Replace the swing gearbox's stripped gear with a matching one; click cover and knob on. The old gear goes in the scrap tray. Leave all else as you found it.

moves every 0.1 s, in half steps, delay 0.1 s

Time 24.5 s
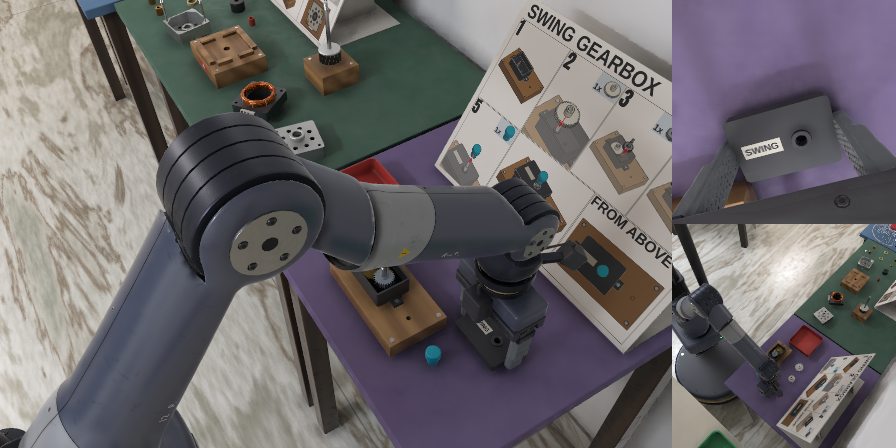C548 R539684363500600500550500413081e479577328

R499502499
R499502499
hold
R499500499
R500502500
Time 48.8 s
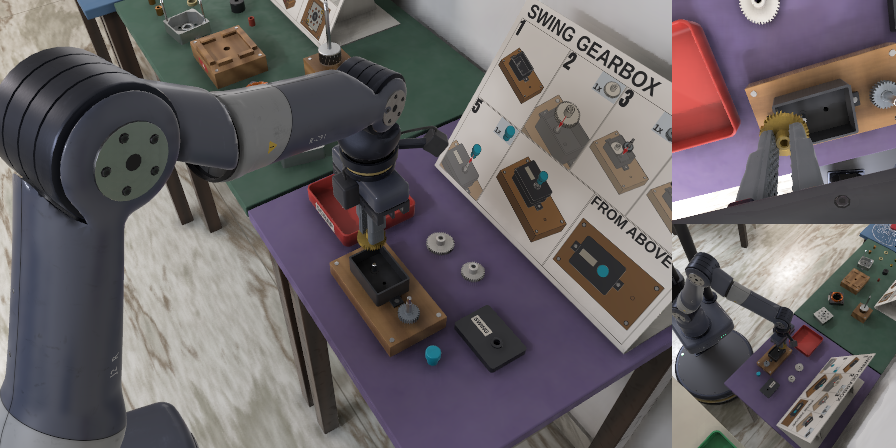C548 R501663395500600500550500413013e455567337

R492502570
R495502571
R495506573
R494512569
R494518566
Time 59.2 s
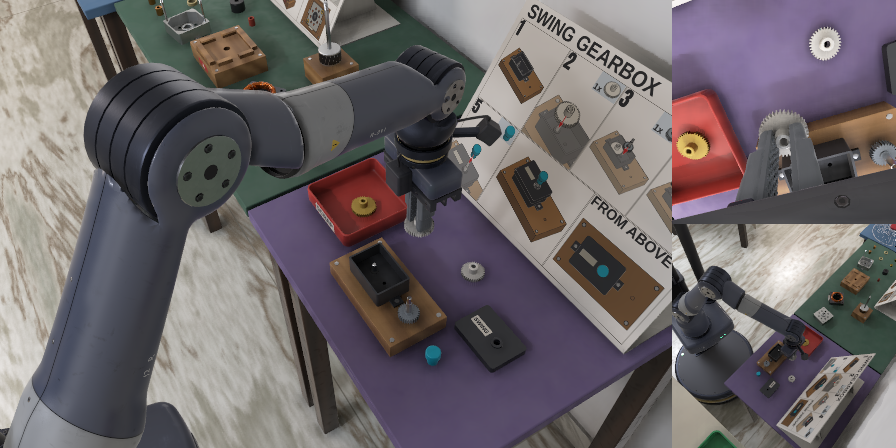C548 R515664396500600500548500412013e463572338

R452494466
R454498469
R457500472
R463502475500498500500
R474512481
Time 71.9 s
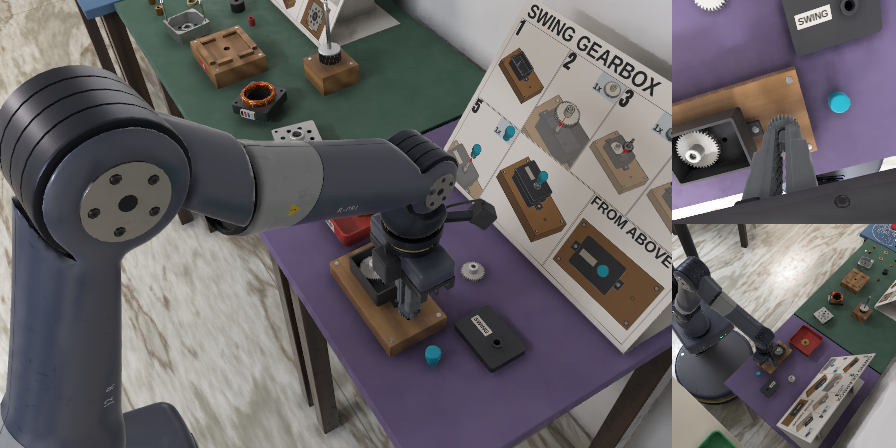C548 R513670368500600499550500413006e458563324

hold
R501496499
R501490499
R499482499
R497476500
R497472500
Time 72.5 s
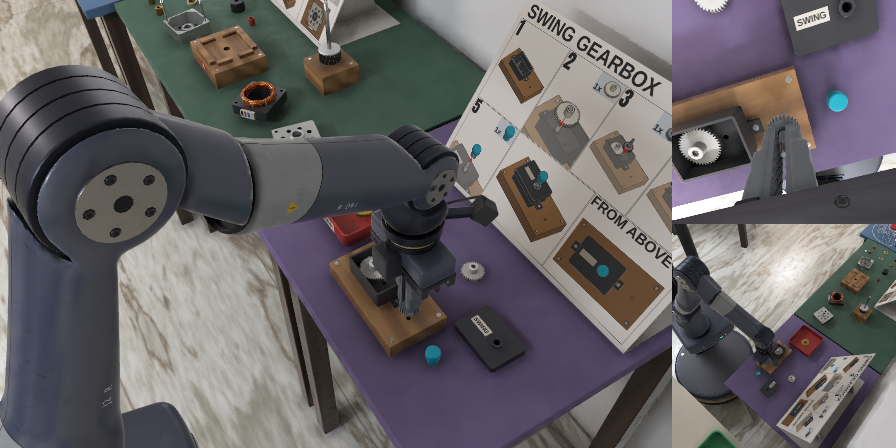C548 R513667368500600500550500413006e457563323

R497468500
R493470510
R487476521
R482488531
R481496535
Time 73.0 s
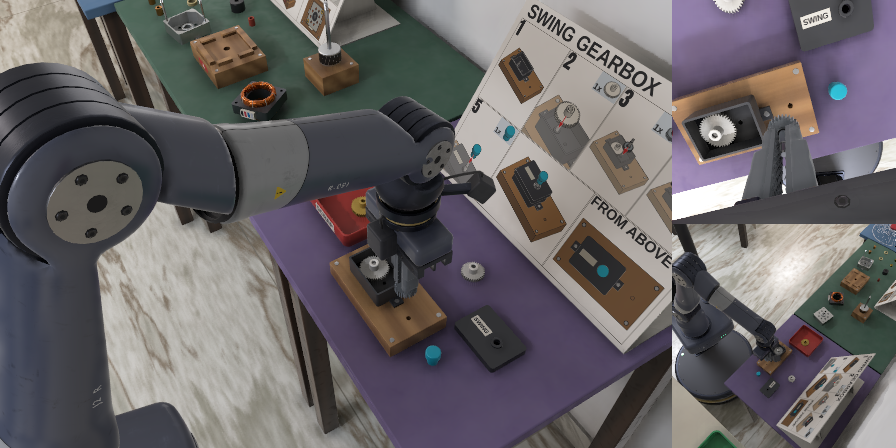C548 R511660371500600499549499413006e454561323

R481500535
R482502533503500500500
R484510529
R487518521
R491522511
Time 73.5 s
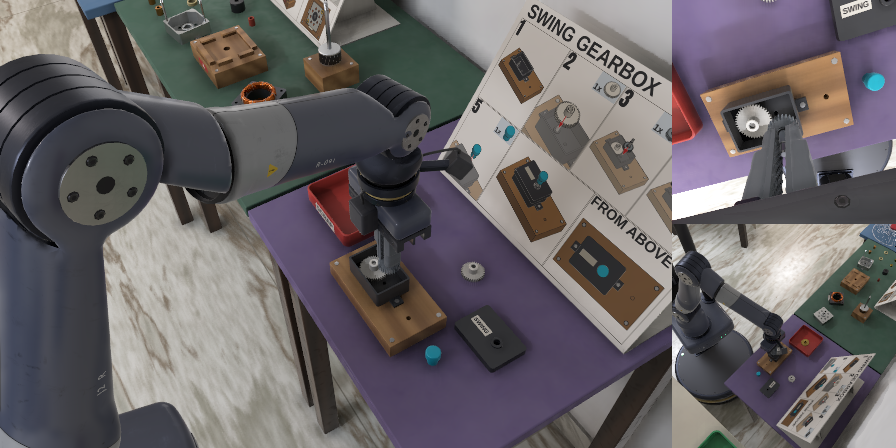C548 R506662381500600500550500413006e454563327

R497522500
R500516497
R500510497
hold
hold
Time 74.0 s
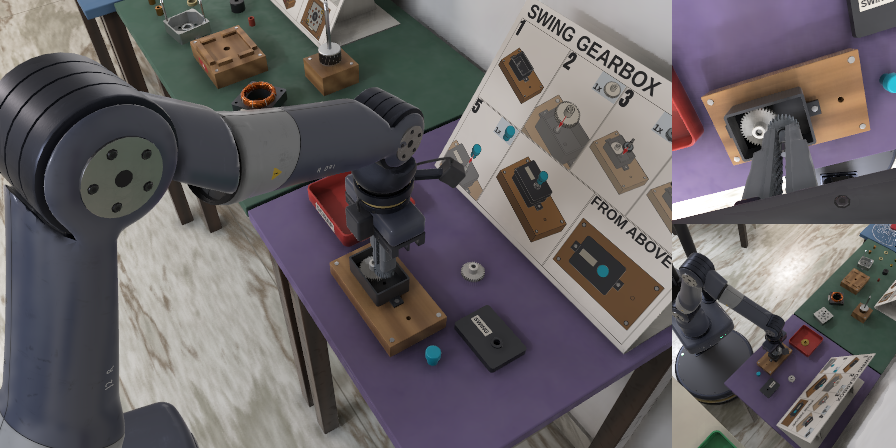C548 R505666382500600500549500413006e455564329

hold
R499498496
R499500493
R499504493
R499504496
R499504499
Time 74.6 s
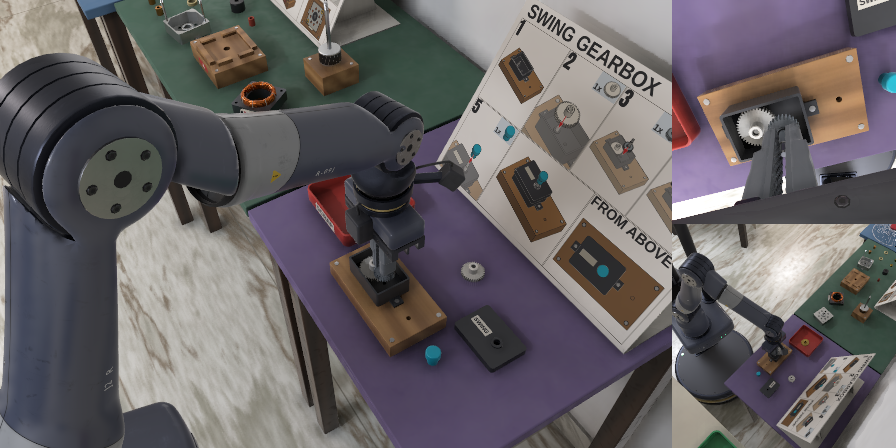C548 R505667381500600500550500413006e455564329

R499506499
R499506499
R499504499
hold
hold
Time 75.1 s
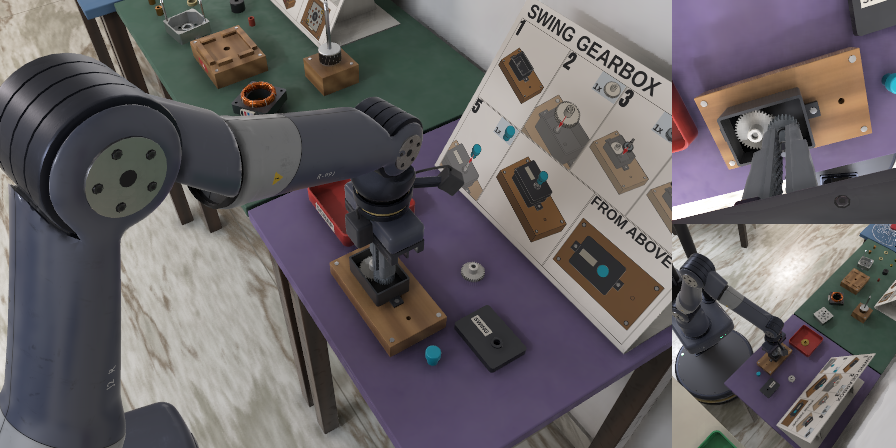C548 R505669381500600500549500413006e456564329

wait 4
R500500500
R500502500
R501502499
hold
R500500497
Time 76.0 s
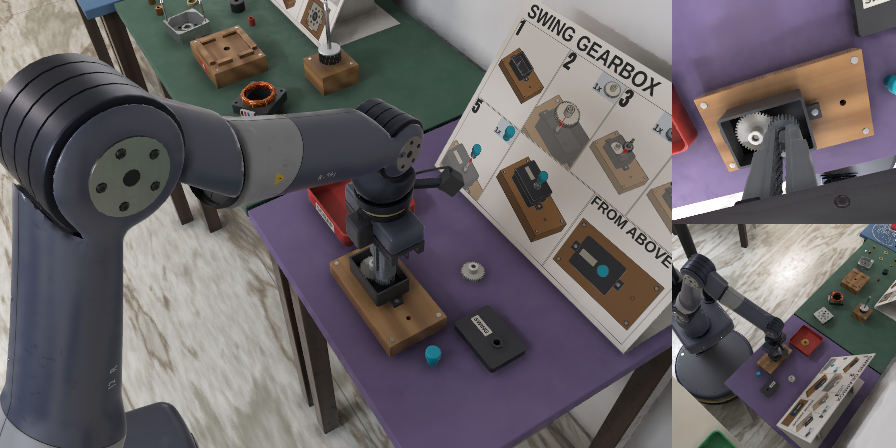C548 R505669381500600500550500413006e456565330

hold
R500500497
R500502497
hold
R499504496
hold
R500498497
hold
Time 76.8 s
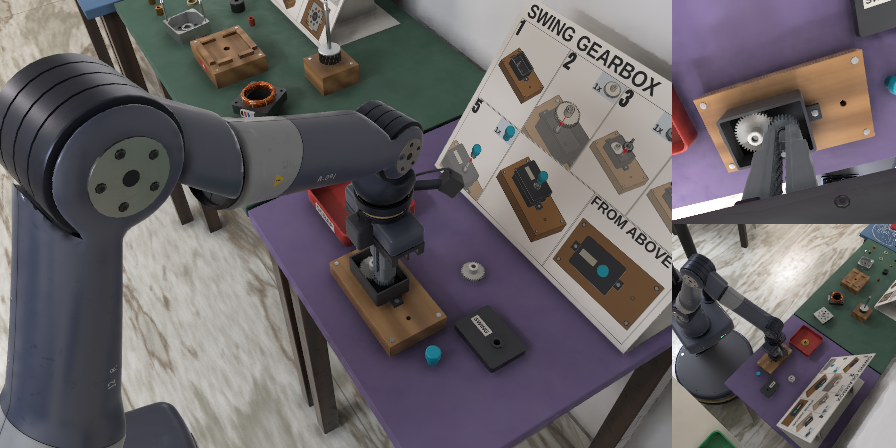C548 R505669381500600501550501413006e456564329

hold
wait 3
R499500496
R497500497
hold
hold
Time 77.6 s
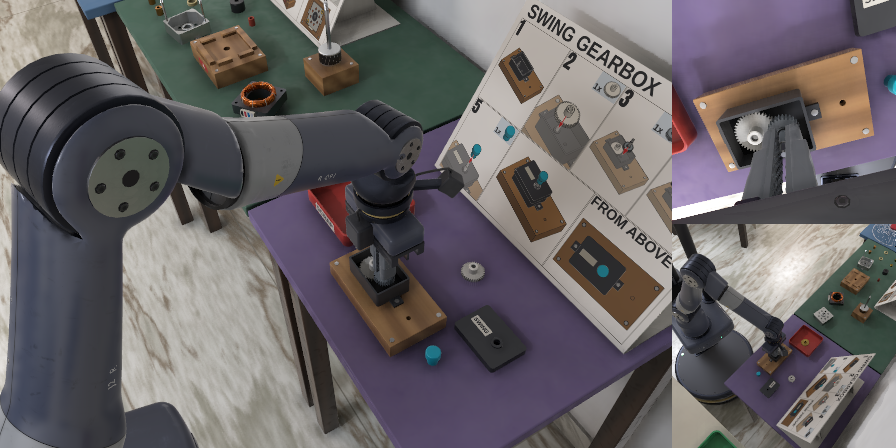C548 R505669381500600501549500413006e456564329

hold
R499500499
R499502499
hold
R499504499
hold
R499498499
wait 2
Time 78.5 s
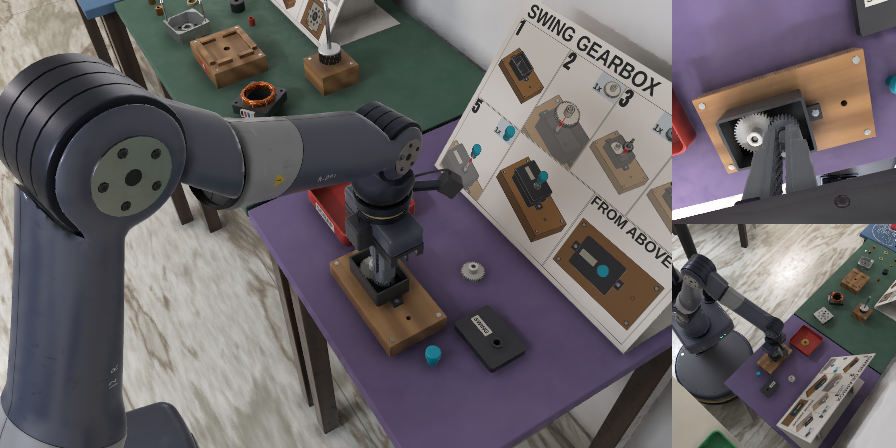C548 R505670381500600500549500413006e456565330

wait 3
R499500496
R499502496
R497504497
R497504497
R497504497
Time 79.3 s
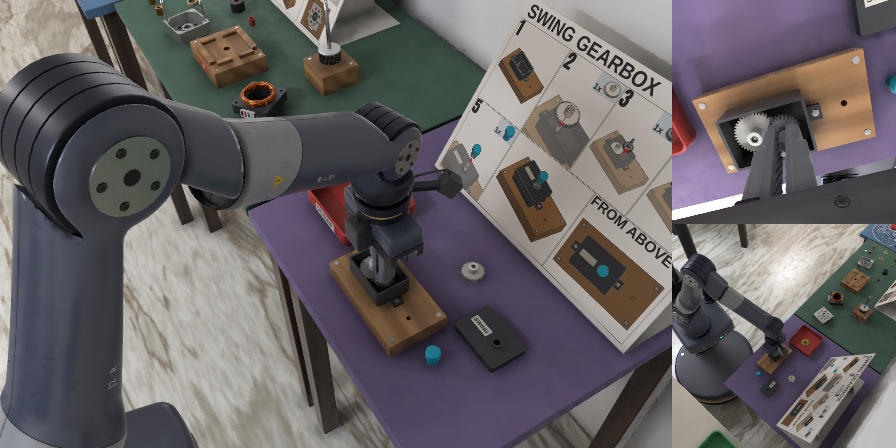C548 R505670381500600501549500413006e456565330

R497504497
R497504497
R497504497
R497506497
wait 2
R499504496
hold
R496504496
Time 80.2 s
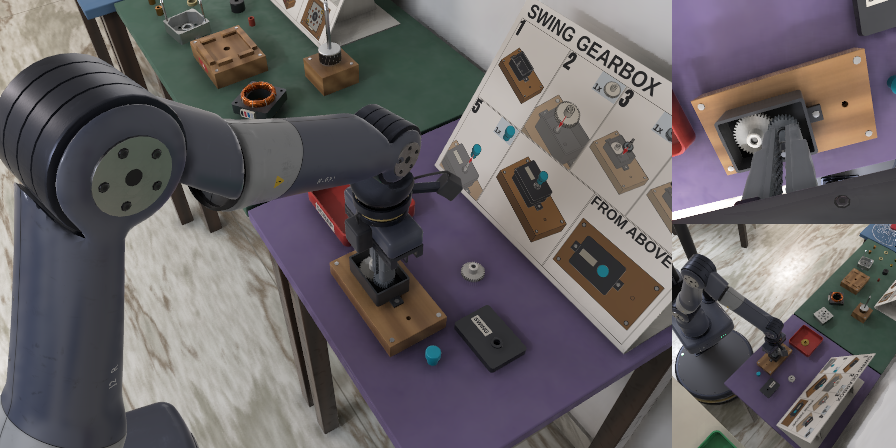C548 R505671381500600501550501413006e456565330

R494504497
R496506498
R499506499499500501500
R499504499
hold
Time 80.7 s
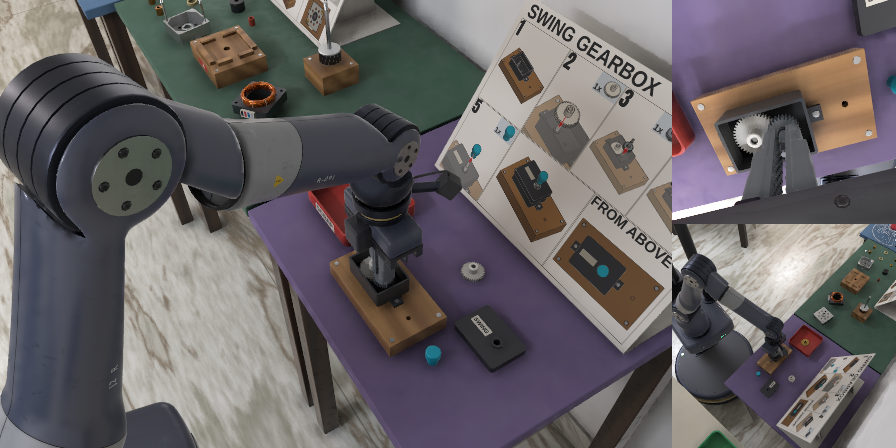C548 R505671381501600500549500413006e456565330

R501504499
R500506497
R502504496
R500504494
hold
R499506493
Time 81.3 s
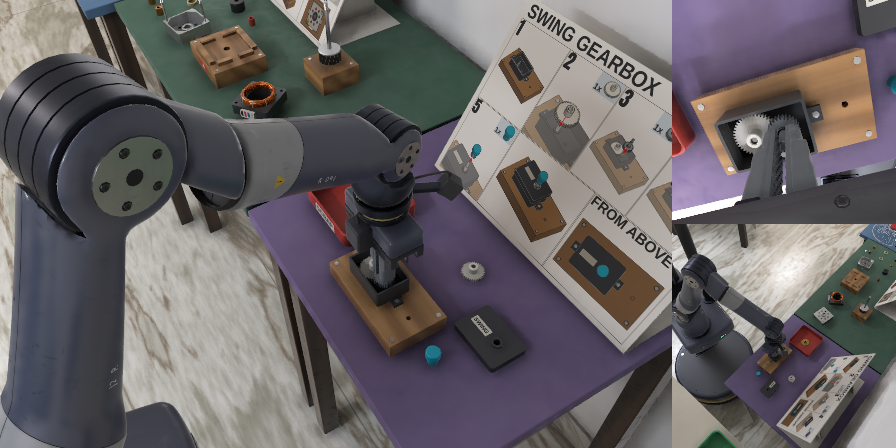C548 R505671381500600501550501413006e456565330

hold
R496504493
hold
R495506494
R493506496
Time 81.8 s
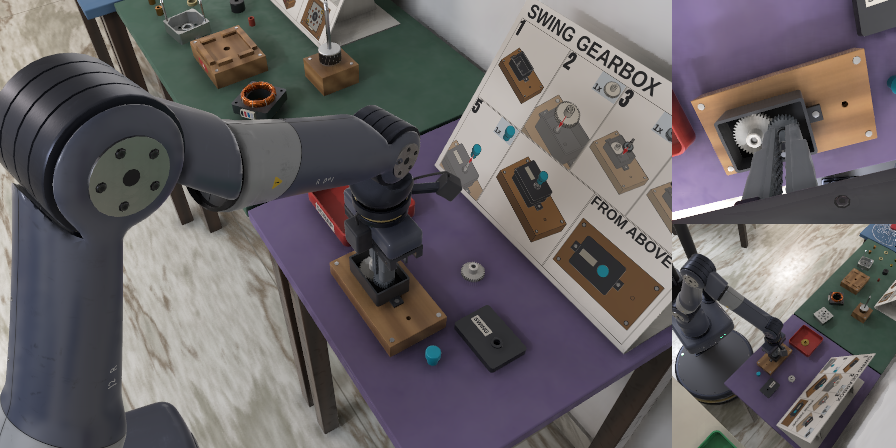C548 R505671381501600501549501413006e456564330

hold
R493504498
hold
R494506500
R496506501
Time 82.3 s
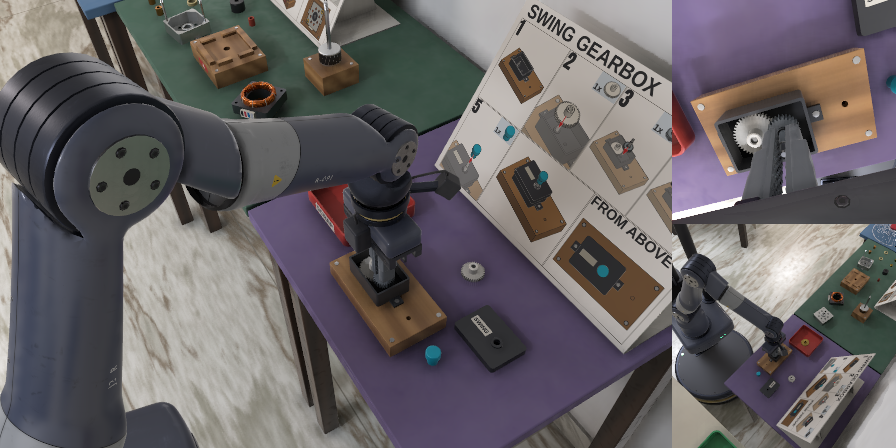C548 R505671381502600500549500413006e456565330

hold
R497504500
R499504501
R501506501
R501504499
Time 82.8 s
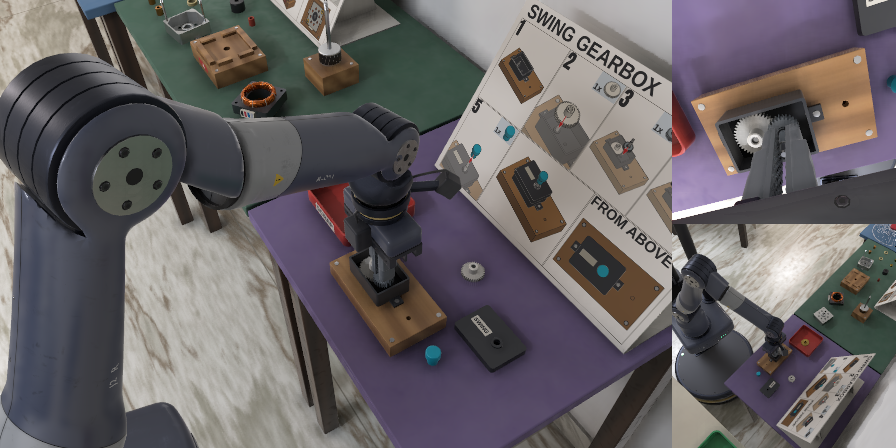C548 R505671381501600500549499413006e456565330

R503504497
hold
R504506496
R503504494
R502504493
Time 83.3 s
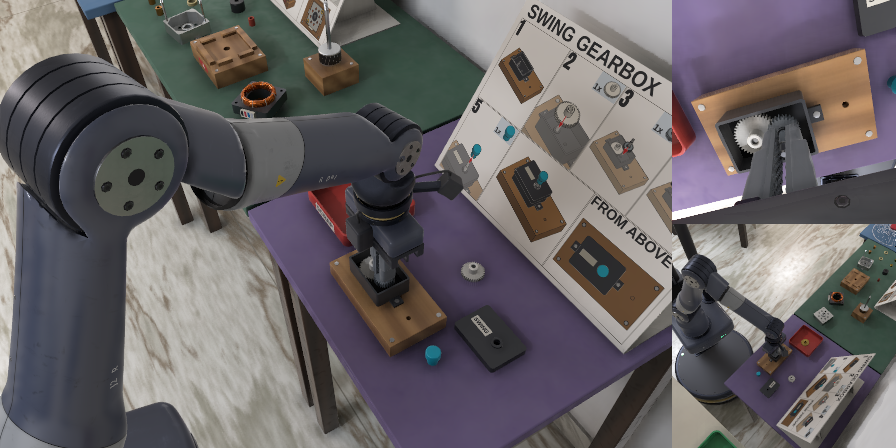C548 R505671381500600500550500413006e457565330

R500504492
R500506492
R499506490
R497504491
R496504490
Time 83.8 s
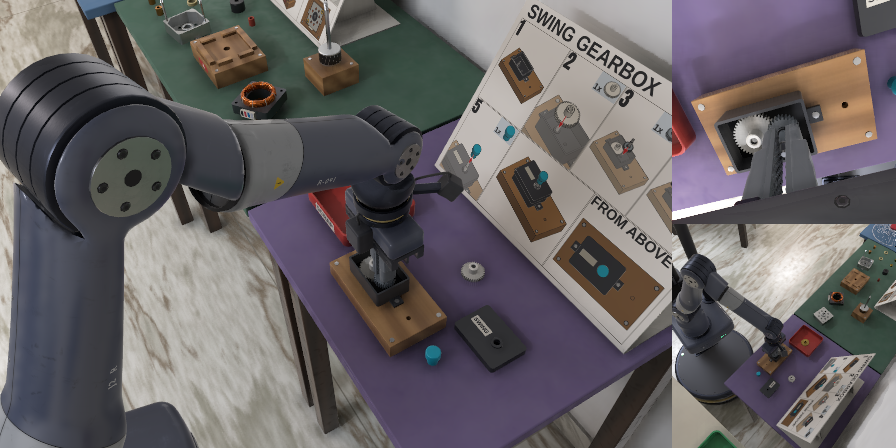C548 R505671381501600502550501413006e456564329

R495506491
R493506493
hold
R493506496
hold
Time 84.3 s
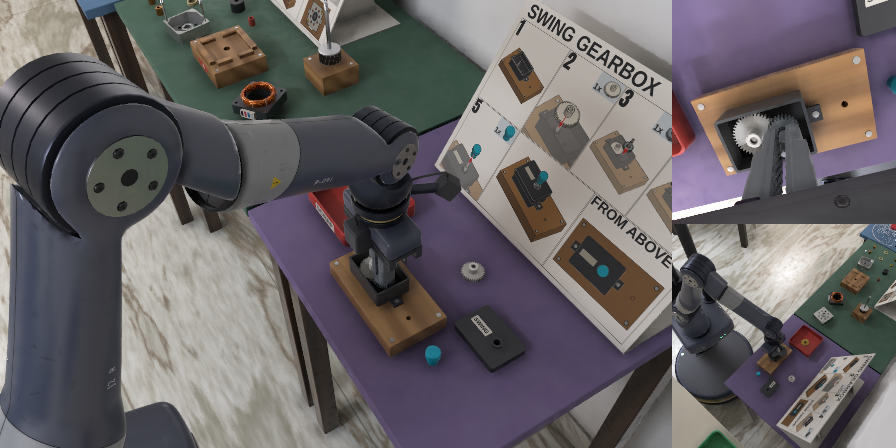C548 R505671381502600502549501413006e456564329

R493506498
hold
R496506498
hold
R499504499
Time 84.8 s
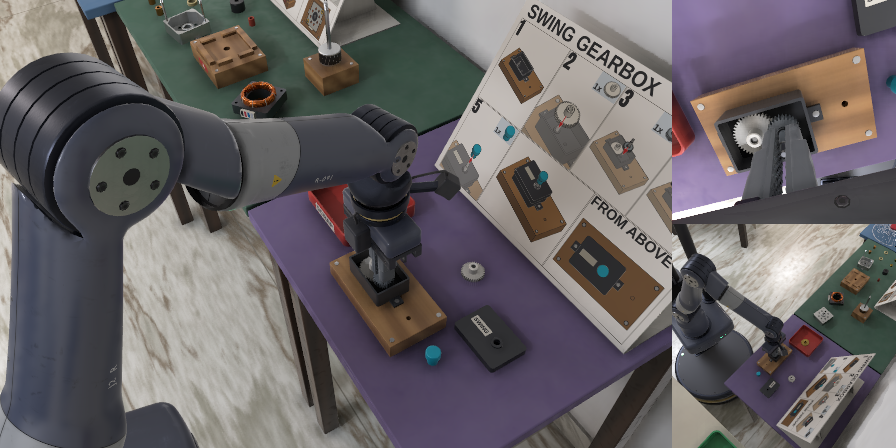C548 R505671381501600500549500413006e456565330

R497504497
hold
R497506497
R497506497499504501500
hold
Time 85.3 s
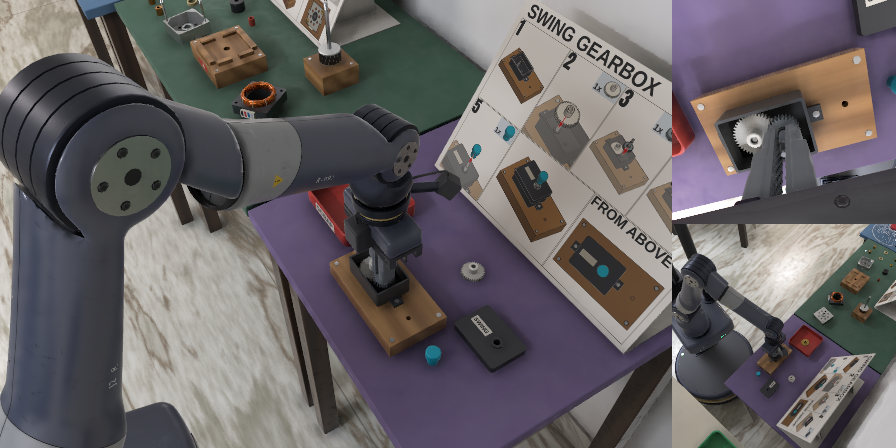C548 R505671381501600500549500413006e456565330

R499504499500500503500
R497504497501494501500
R499506496500494500500
R497506497
R497504497499504501500
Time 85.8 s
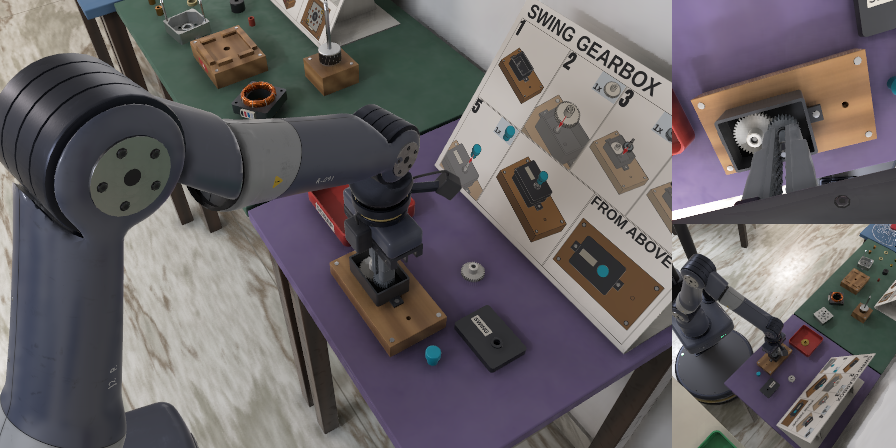C548 R505671381501600501551500414006e456565330

R499504499499508501500
R499506496499502501500
R497504497500496500500
R499504499500494500500
hold
